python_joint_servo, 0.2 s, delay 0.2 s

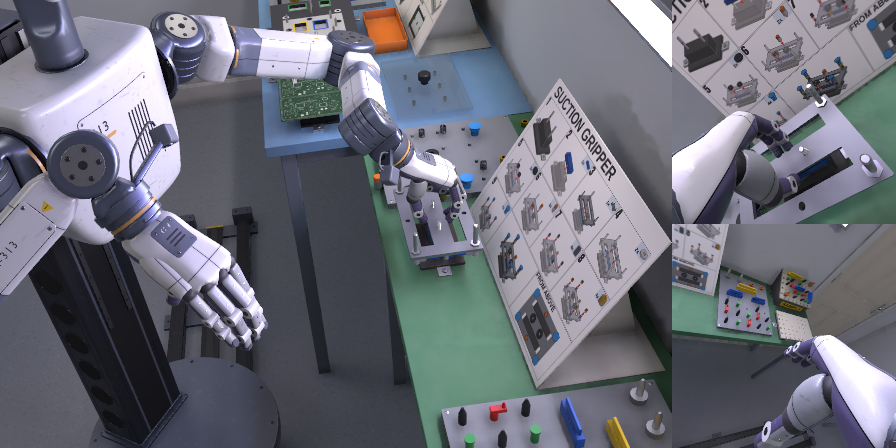R joints 89 63 -55 123 76 -99 54, 478 -262 1129, 0 0 -100, 100 0 0, 96, tips 15 -12 123, 21 106 124, 4 106 125, -13 107 122, -28 104 102. L joints 59 48 -64 115 34 -101 86, 546 248 891, -1 2 -100, -84 -54 -1, 28, tips 15 -26 124, 24 -69 125, 7 -69 125, -10 -43 56, -22 -42 51. Torso joints 656. Base. Camera 934 -709 1754, -40 65 -64, 89 45 -10
right.servo_j([1.551, 1.102, -0.954, 2.148, 1.335, -1.728, 0.937])
right.gripper.move(0.096)
right.move_thumb(0.015, -0.012, 0.123)
right.move_index(0.021, 0.106, 0.124)
right.move_middle(0.004, 0.106, 0.125)
right.move_ring(-0.013, 0.107, 0.122)
right.move_little(-0.028, 0.104, 0.102)
left.servo_j([1.024, 0.842, -1.124, 2.007, 0.593, -1.755, 1.506])
left.gripper.move(0.028)
left.move_thumb(0.015, -0.026, 0.124)
left.move_index(0.024, -0.069, 0.125)
left.move_middle(0.007, -0.069, 0.125)
left.move_ring(-0.010, -0.043, 0.056)
left.move_little(-0.022, -0.042, 0.051)
torso.move(0.656)
base.move(0.000, 0.000, 0.000)

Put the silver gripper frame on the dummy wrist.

right.servo_j([1.555, 1.097, -0.954, 2.143, 1.336, -1.733, 0.936])
left.servo_j([1.030, 0.848, -1.156, 1.997, 0.589, -1.727, 1.523])
left.gripper.move(0.030)
left.move_thumb(0.015, -0.024, 0.124)
left.move_index(0.024, -0.071, 0.125)
left.move_middle(0.007, -0.072, 0.125)
left.move_ring(-0.010, -0.042, 0.056)
left.move_little(-0.021, -0.042, 0.051)
torso.move(0.655)
